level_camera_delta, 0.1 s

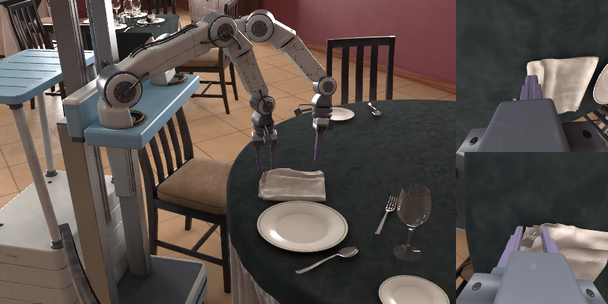R 103 815 1543, 5 100 4, 100 -5 -1, 34. L 277 782 1550, -11 96 -27, 1 -27 -96, 0. Camera 839, -2 44 90, 100 4 0

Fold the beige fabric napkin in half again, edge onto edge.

R493485502500500500500 L500500500
